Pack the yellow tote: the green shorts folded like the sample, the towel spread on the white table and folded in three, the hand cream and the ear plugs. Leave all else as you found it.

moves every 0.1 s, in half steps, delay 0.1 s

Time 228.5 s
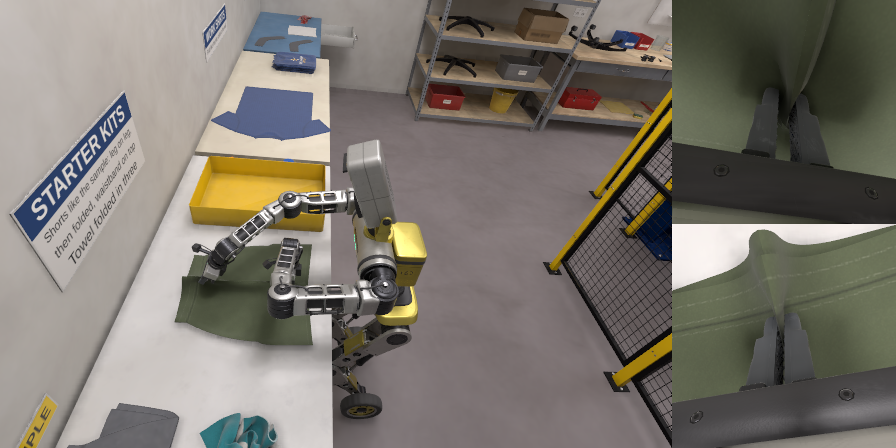C543 R404789467450587499499500600004e481730519 L486799472500599490499510599011e485726408

L501508498498500499496
hold
L501508498500500500495
L501506498500500500495
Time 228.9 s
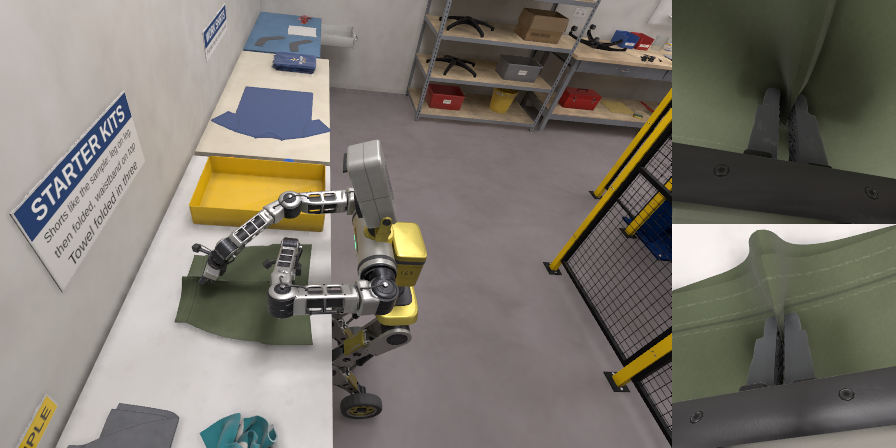C543 R404789467450587499499500600004e481730519 L485799472500599489499511599007e485726408

hold
hold
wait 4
L501500498503500499500
L502490497505500499500
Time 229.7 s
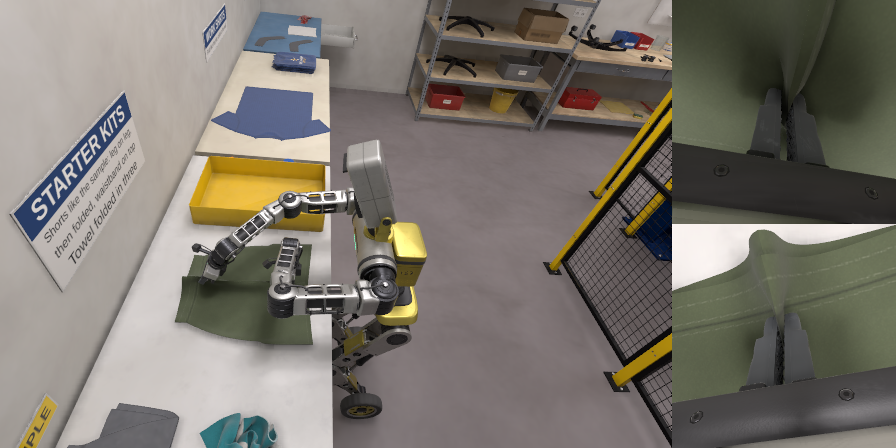C543 R404789467450587499499500600004e481730519 L485798472500599490499510599005e485726408

L502480497508500498500
L501470498509500501500
L501466498509500501500
L499466497507500500500
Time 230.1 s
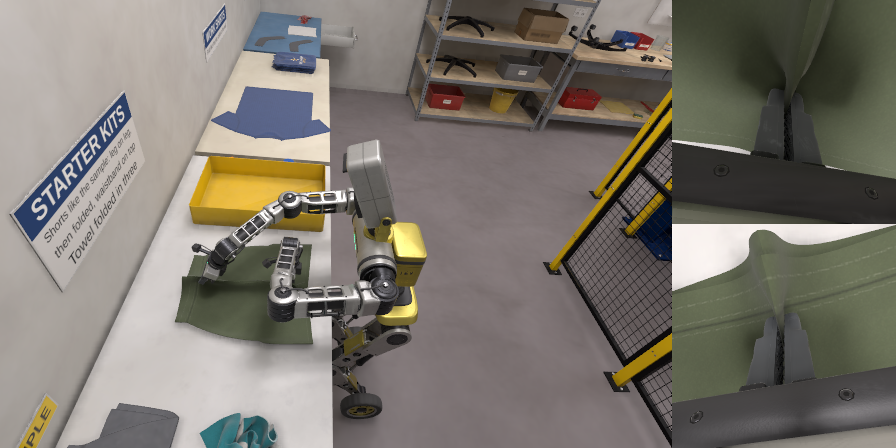C543 R404789467450587499499500600004e481730519 L486793471500600496499504600004e486723403

L499470497507500500500
L499478497505500499500
L500488500
L500496500
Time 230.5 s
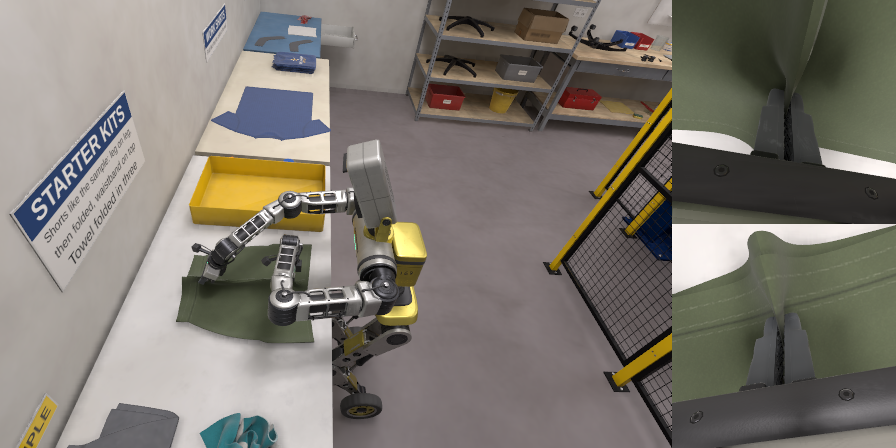C543 R404789467450587499499500600004e481730519 L486788471501600500499500600004e487722400

hold
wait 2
L500506496
L501514491
L501520487
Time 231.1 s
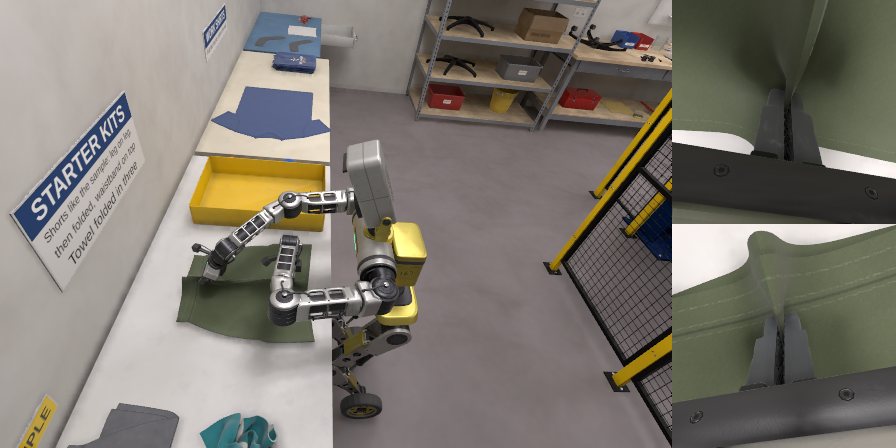C543 R404789467450587499499500600004e481730519 L486789470501600499499501600003e487722399

L502522485
L502524485
L502524485
L501520487
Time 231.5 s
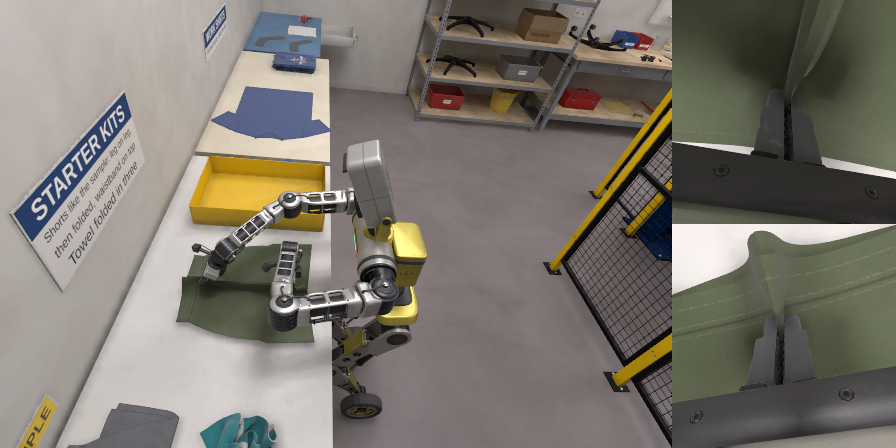C543 R404789467450587499499500600004e481730519 L486794467501600500499500600004e488725396

L502516489500500500540
L501510494500500500540
L502504497500500500540
L500500500500500500520
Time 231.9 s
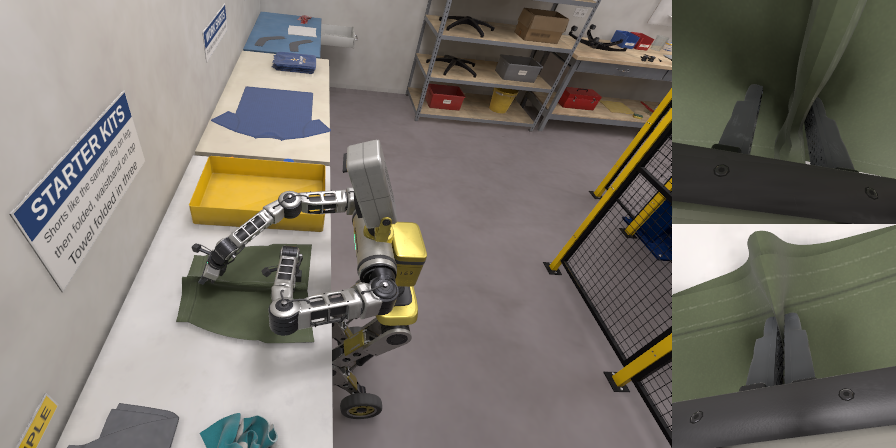C543 R404789467450587499499500600004e481730519 L486796465501600500499500600046e488726395

hold
hold
L499500502
L498500511
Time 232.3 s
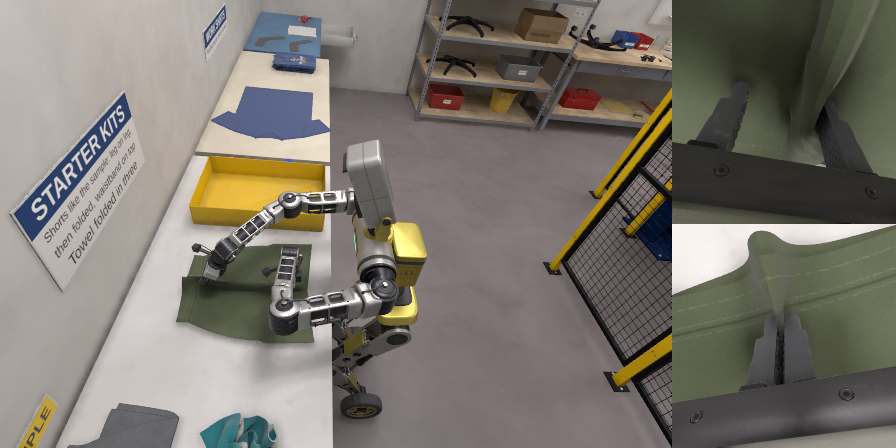C543 R404789467450587499499500600004e481730519 L486796465501600500499500600056e488726395

L499498521
L500500526
L500502523
L499502513
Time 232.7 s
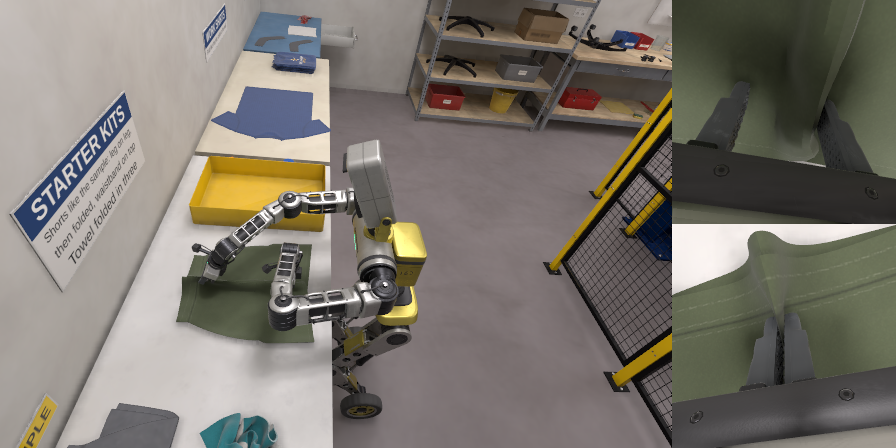C543 R404789467450587499499500600004e481730519 L486796470501600499499501600056e487726400

L499500506
hold
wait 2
L501500498
L501502498497500501500
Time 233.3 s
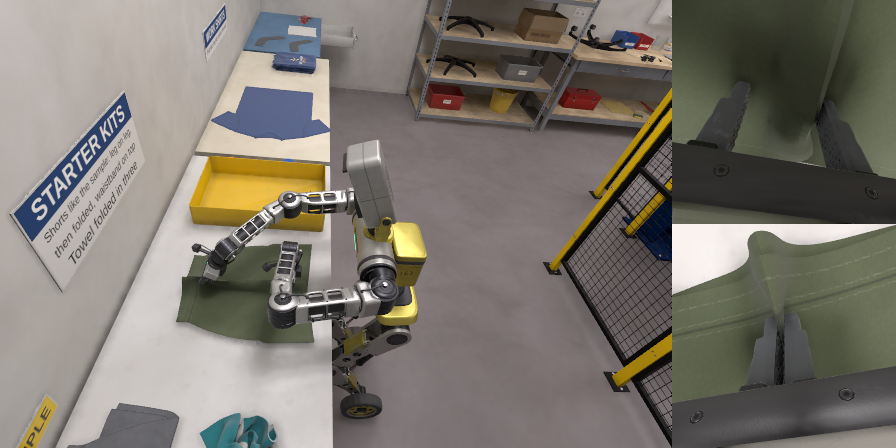C543 R404789467450587499499500600004e481730519 L486796471501600500499500600056e487726400

L501506498493500500500
L500508500
L500506500
L500504500
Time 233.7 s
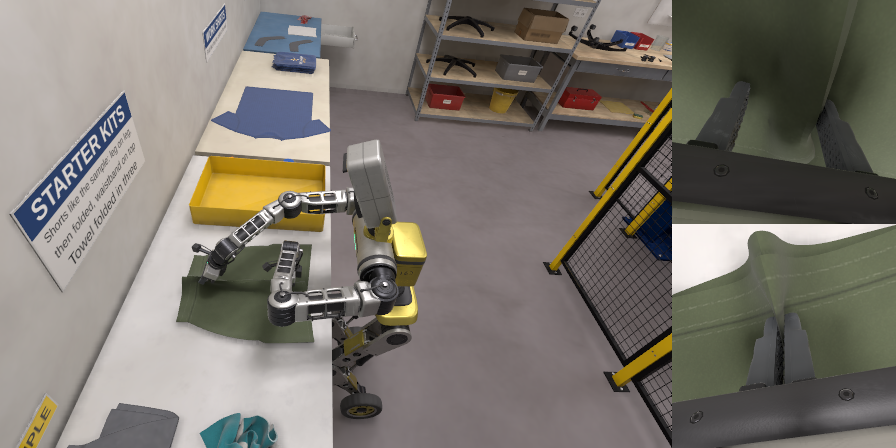C543 R404789467450587499499500600004e481730519 L486797471501600496499504600056e486727402

L500504500
L500504500
L500504500
L500504500
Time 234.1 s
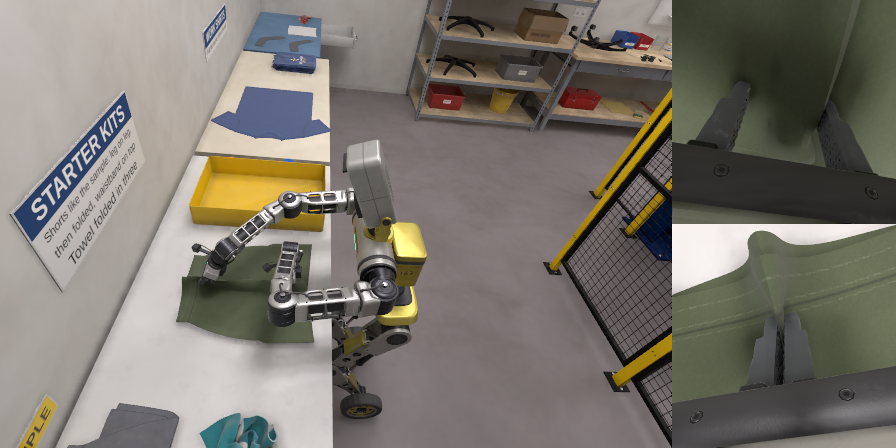C543 R404789467450587499499500600004e481730519 L486798471501600496499504600056e486727402

L500504500
L500506500
L500506500
L501508498
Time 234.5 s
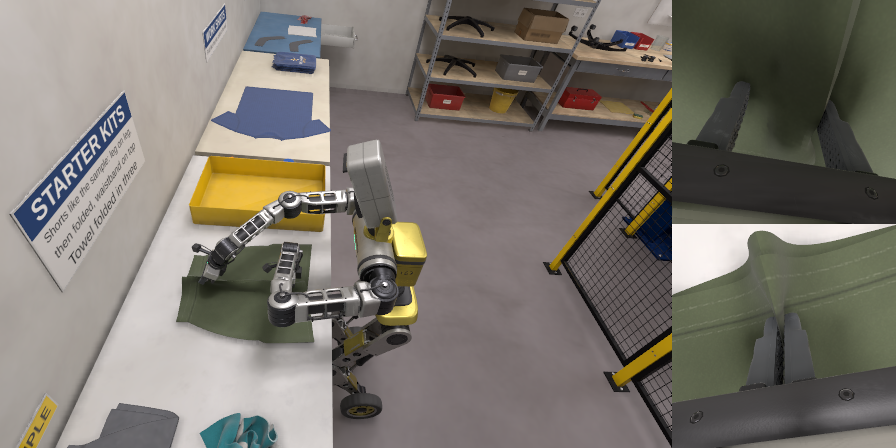C543 R404789467450587499499500600004e481730519 L486799471500600497499503600056e486727402

L499508497498500499495
L499506497
L500506496497500501496
L500506493
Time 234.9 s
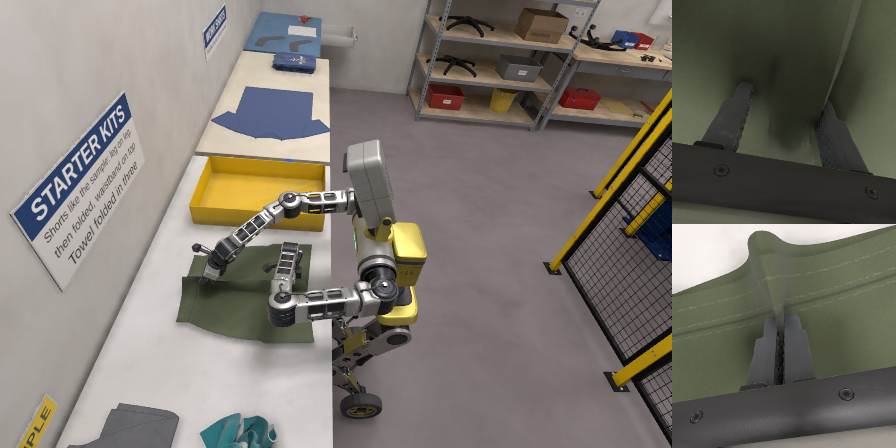C543 R404789467450587499499500600004e481730519 L486799471500600497499503600048e486728402

L501508491496500500495
L501508491
L501506491497500498496
L502506489
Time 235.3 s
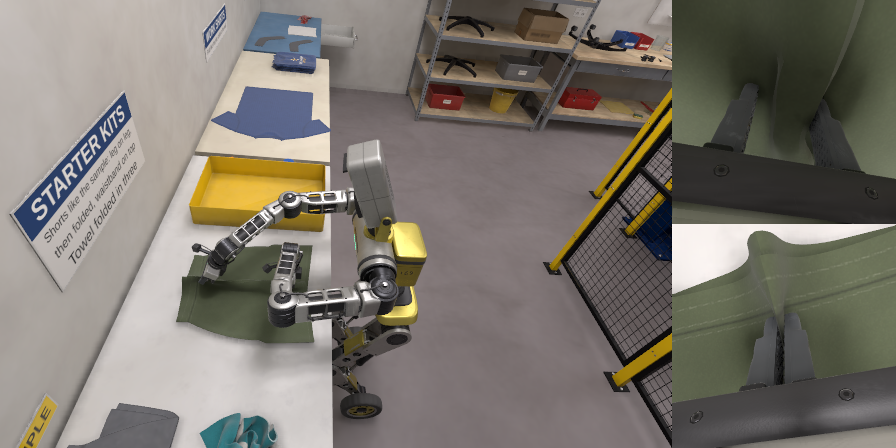C543 R404789467450587499499500600004e481730519 L486799470501600496499504600040e486727402

L501508491496500500496
L501508491
L501508491496500500495
L501508491
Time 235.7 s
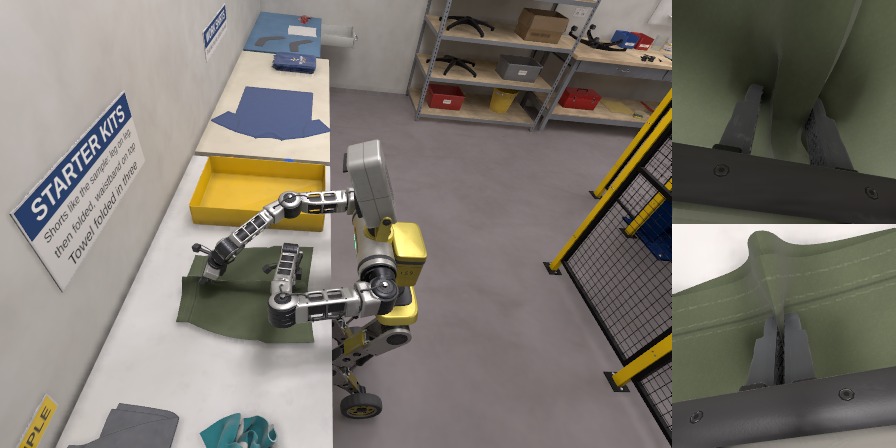C543 R404789467450587499499500600004e481730519 L486799469500600495499505600031e486727401

L501508491496500500496
L501508491
L501508491496498500496
L502508489494498499500
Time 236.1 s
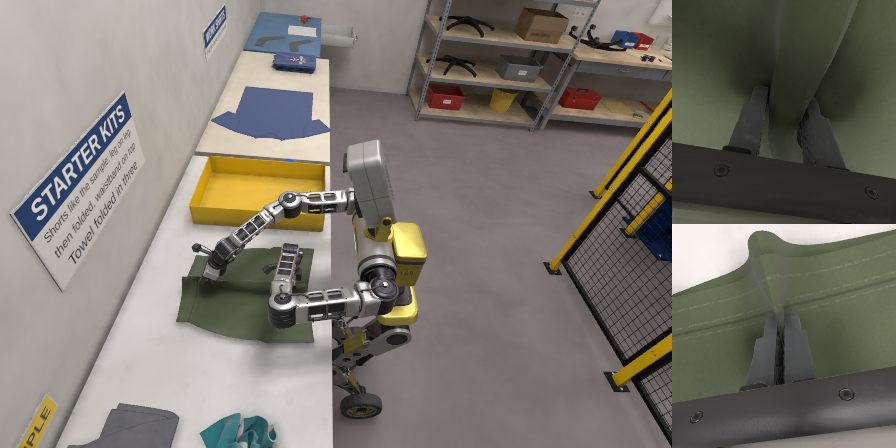C543 R404789467450587499499500600004e481730519 L486799468500600494499506600024e487727401

L502508489494500499495
hold
L501508491494500499495
L502508489
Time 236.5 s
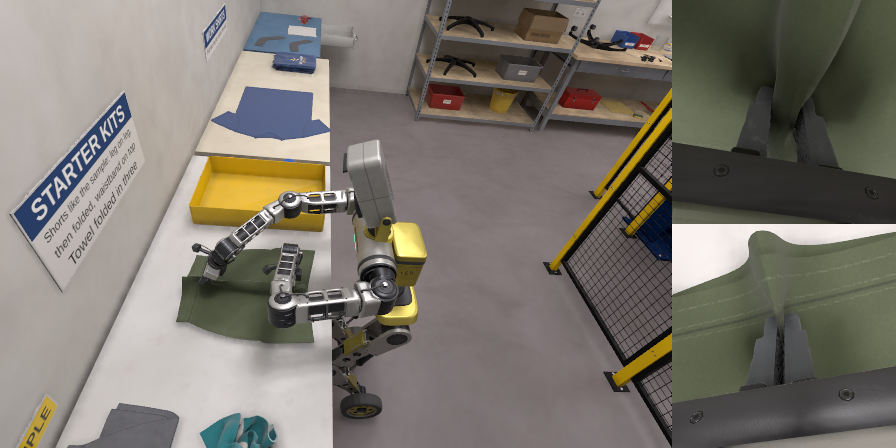C543 R404789467450587499499500600004e481730519 L486799467501600492499508600016e486727401

L502508489494500499495
hold
L501508491497500501494
L501508491
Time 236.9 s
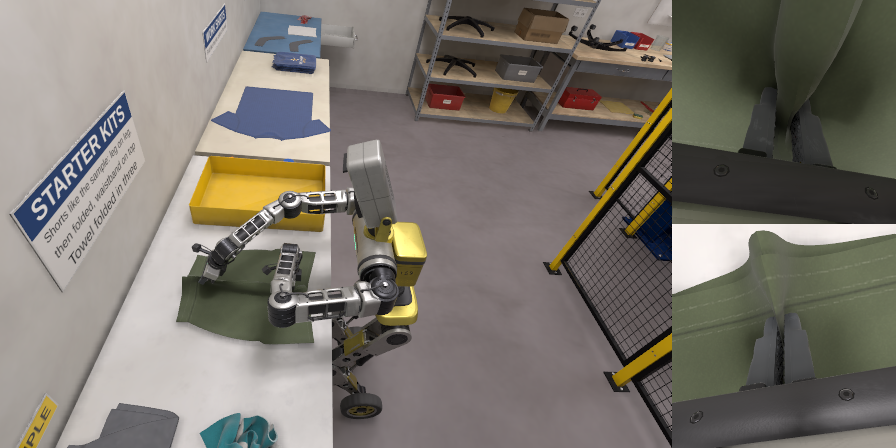C543 R404789467450587499499500600004e481730519 L486799466501600490499510600011e486726401

L501508491498500499500
L502508492
L502506492
hold
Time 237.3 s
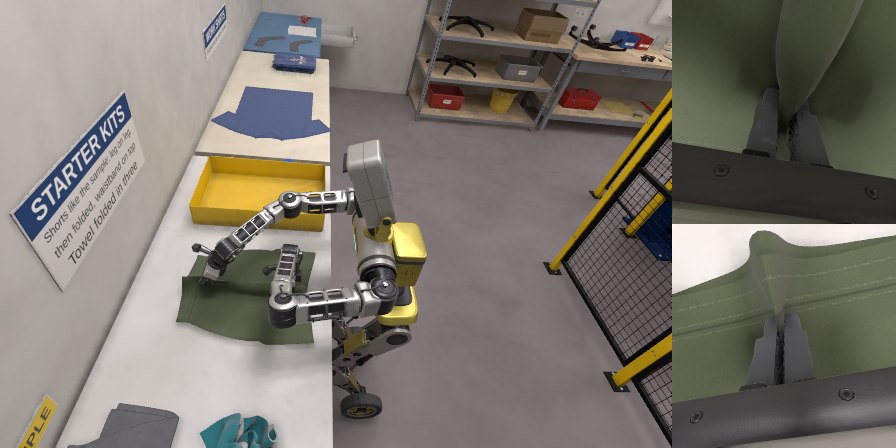C543 R404789467450587499499500600004e481730519 L486799465501600490499510600011e487726400

L500508496498500499495
hold
hold
hold
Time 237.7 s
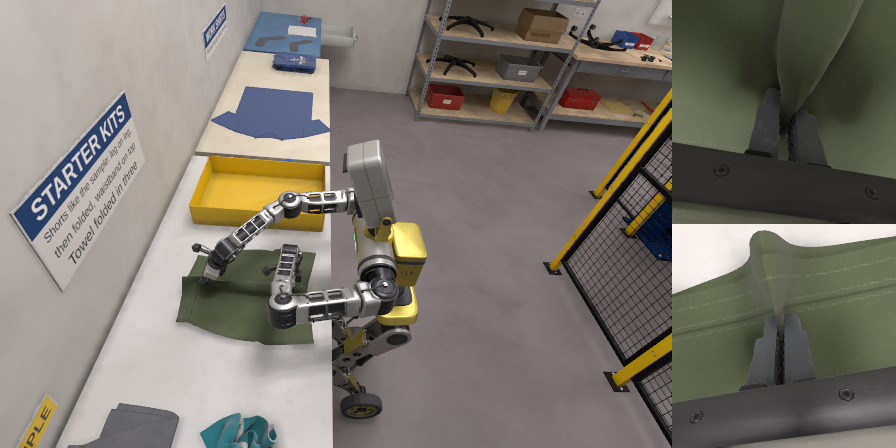C543 R404789467450587499499500600004e481730519 L486799465501600490499510600009e487726400

L502506497
hold
hold
hold
hold
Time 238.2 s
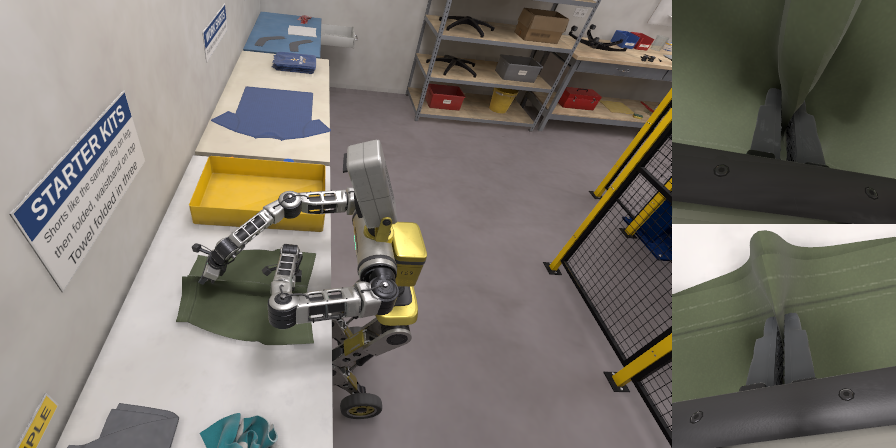C543 R404789467450587499499500600004e481730519 L486799465501599490499510599007e487726400

hold
hold
hold
L501508498
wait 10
L500500500
L500490500503500499500
R499498502 L499480502504500500500
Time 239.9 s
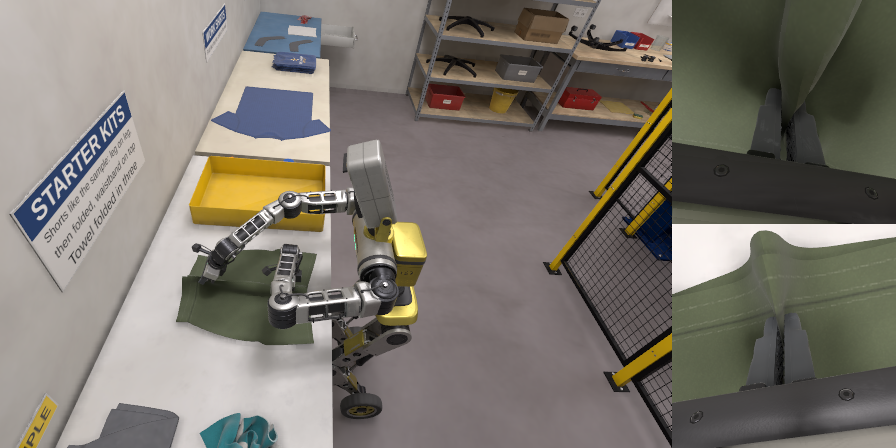C543 R404789467450587499499500600004e481730519 L486798465501600491499509600007e487726400

R500496500 L498472503506500501500
R500496500 L500470504506500501500
R500496500 L500468504507500500500
R500496500 L498468503507498500500
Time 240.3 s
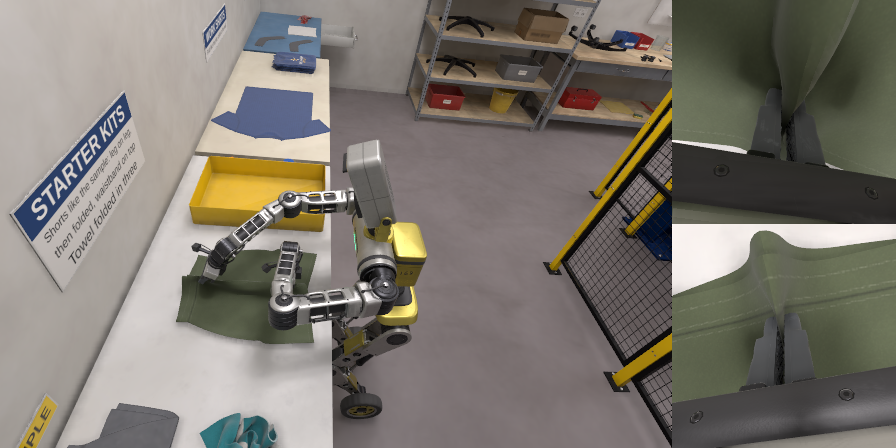C543 R404788467450587499499500600004e481730519 L486792465501600495499505600007e488723397

R500496500 L498470503506498501500
L500476504504500500500
R500498500 L500480504504500500500
L499488502503500499500
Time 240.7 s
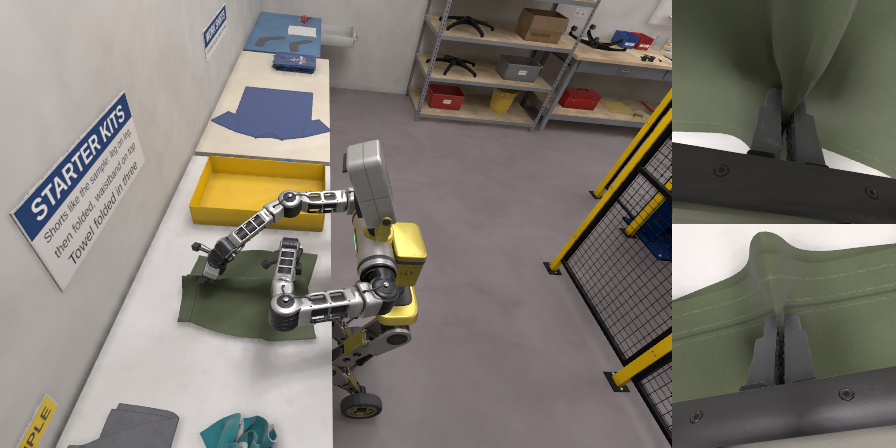C543 R404788467450587499499500600004e481729519 L486786466500600499499501600007e488721395

hold
hold
hold
R500486500500502500500 L500492500500502500500
R503470499500506500500 L498484499500504500500
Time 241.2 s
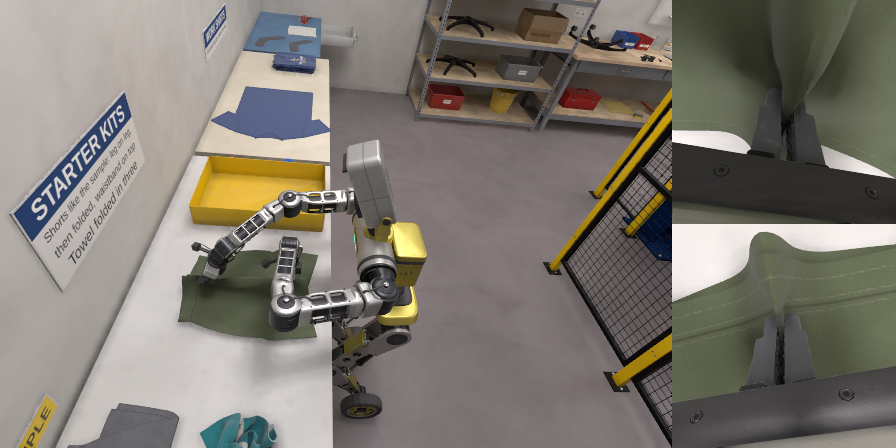C543 R404787467450587499499500600004e481729519 L486785466500600500499500600007e488721395

R503464499 L498476499499504502500
R501468498 L500472500
R499470502 L502470501
R499466502 L500466500
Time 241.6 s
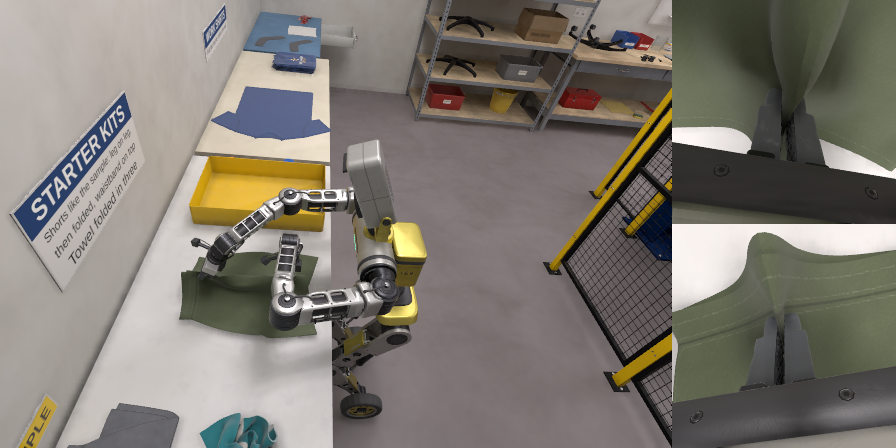C543 R404780467450587500501500600004e481725519 L485780466500600499501501600007e489718395

R499464502500502500500 L499464497
R499462502 L499462497500502500500
R499460502499502502500 L501462498498502499500
R501460503497502501500 L501460498
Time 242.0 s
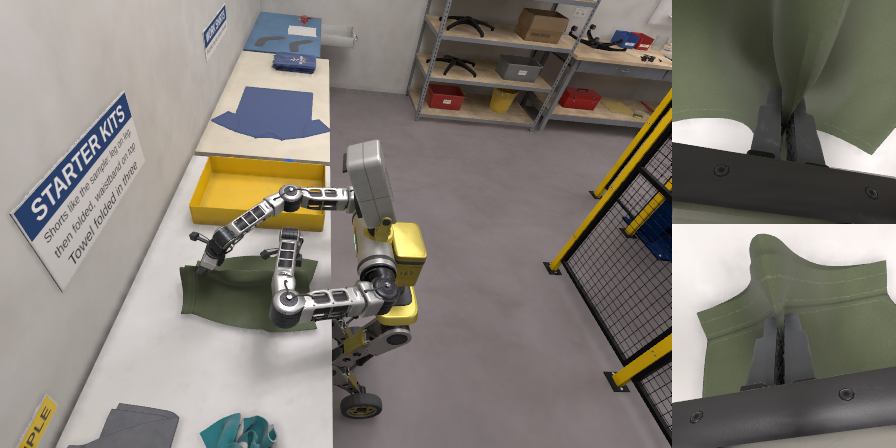C543 R404773468450587501502500600004e481721520 L485772466500600499502501600007e490714394

R501458503 L500458500497502501500
R501456503497502501500 L498456496
R498454503497504501500 L497454493497504501500
R496452507497506501500 L497452489496504500500e508470498
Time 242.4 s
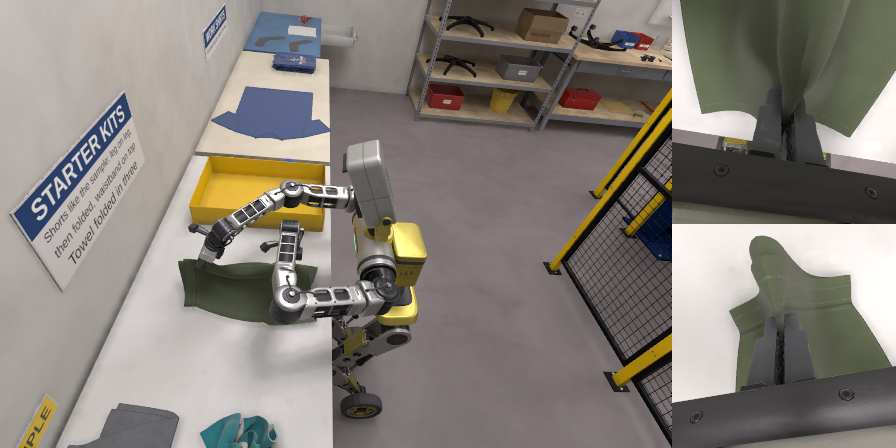C543 R404763468450587500504502600004e482716521 L485763465500600498503502600007e491709394

R495450509495508501500 L495450485496506500500e510468499
R495448511495512501500 L491448480495508501500
R492448514493514500500 L487448476493512500500
R492448514492516502500 L486448470492514502500
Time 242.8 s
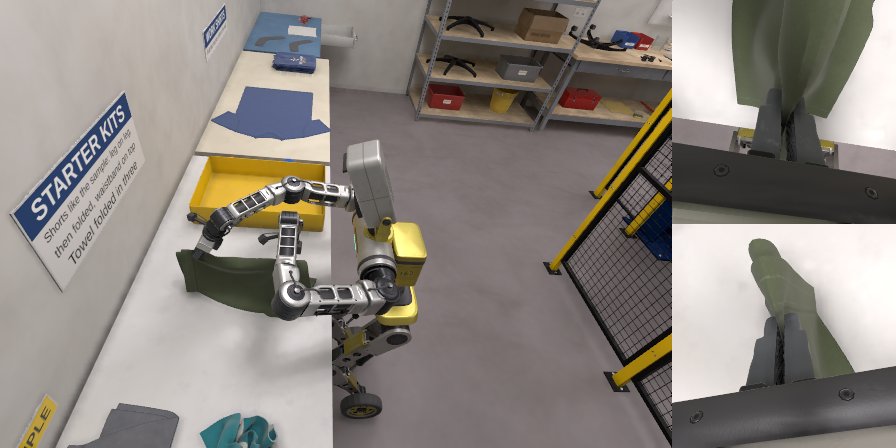C543 R403753470450587500511506599004e483712520 L484753462499600494508506599007e493703393

R490452517492518502500 L482454468492514502500e518464490
R491458518492518502500 L480458467492514502500e523456489
R492466516491520504500 L479464466489514503500e523458489
R492472516491520504500 L478472463489516503500e523464489
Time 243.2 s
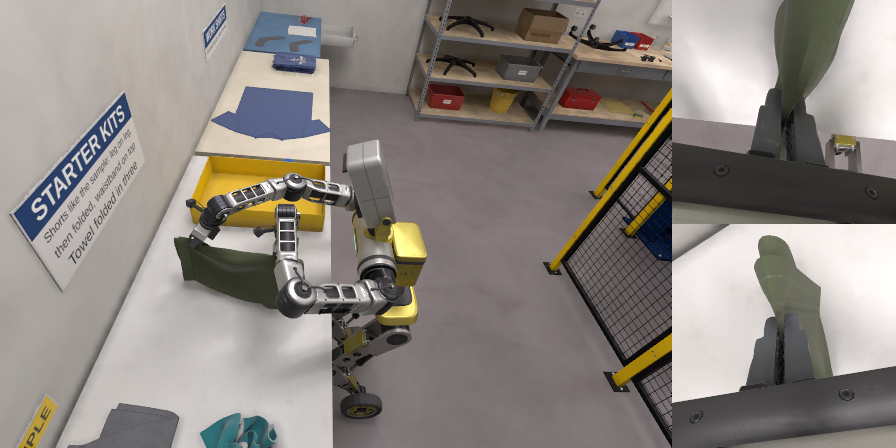C543 R401743474449586501523512596004e483708519 L480743455497599488519512597007e497695391

R490476517491522504500 L473478460490518505500e526466485
R490480517488522504500 L469480455490518505500e524472484
R491482515489524507500 L462482451489520507500e519484481
R491484515489526507500 L458484451489520507500e519484481
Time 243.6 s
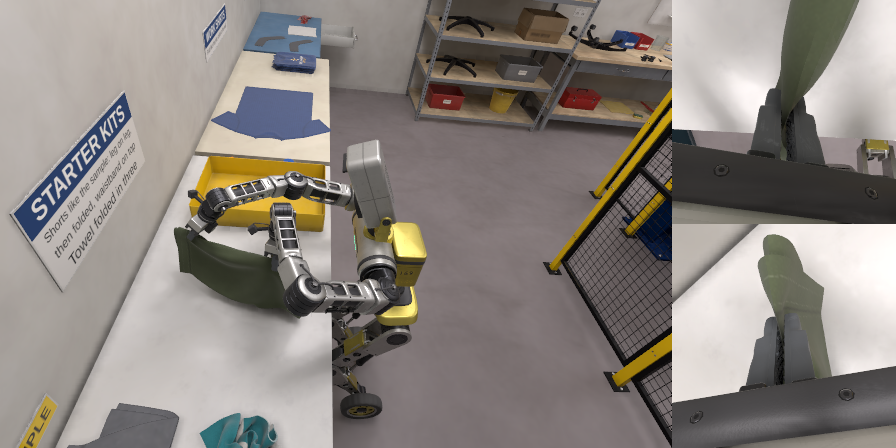C543 R399738477447585503538521590004e484706520 L474738445492598481531520593007e502690387

R492488514489526507500 L456488450488520509500e522482483
R493492512489526507500 L457490452488520509500e518490483
R494496513489524507500 L459494456490520508500e510502480
R494498510491522506500 L460496459491518506500
